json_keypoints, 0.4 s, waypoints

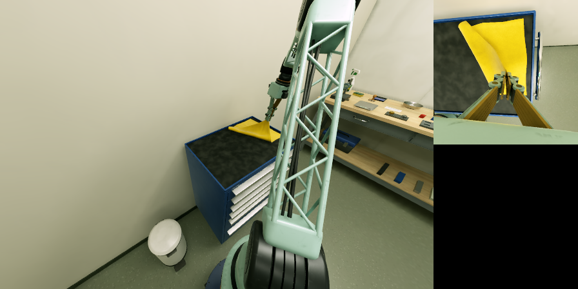R 579 -682 354, 8 10 -99, -16 -98 -11, 2. Base. Camera 49 160 877, 62 -45 -64, -58 -81 0
{"arm": {"points": [568.5, -693.4, 473.0, 580.5, -670.7, 355.3, 576.9, -692.6, 352.8]}, "base": [0.0, 0.0, 0.000]}

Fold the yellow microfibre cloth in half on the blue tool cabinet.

{"arm": {"points": [551.1, -727.2, 473.5, 571.7, -706.4, 356.7, 564.8, -725.0, 353.9]}}
